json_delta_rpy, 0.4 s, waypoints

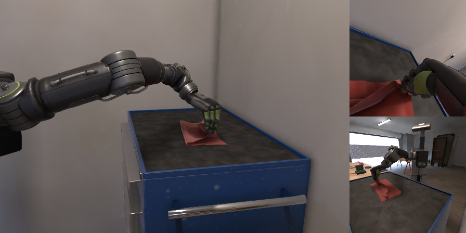R 538 -435 157, -2 -19 -98, -7 -98 20, 0, tips 16 43 113, 25 53 110, 7 54 115, -11 51 111, -28 53 98. Camera -303 -831 428, 81 53 -25, 54 -84 0

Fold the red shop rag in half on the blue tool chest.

{"arm": {"position": {"x": 1.1, "y": -0.8, "z": -1.6}, "rotation": {"roll": -0.5, "pitch": -0.2, "yaw": -0.9}, "thumb": {"thumb_x": 1.9, "thumb_y": 13.2, "thumb_z": -3.8}, "index": {"index_x": -0.7, "index_y": -4.1, "index_z": -1.2}, "middle": {"middle_x": -1.0, "middle_y": -5.2, "middle_z": -2.1}, "ring": {"ring_x": 0.0, "ring_y": 0.4, "ring_z": 0.5}, "little": {"little_x": 0.1, "little_y": 0.0, "little_z": 0.0}}}
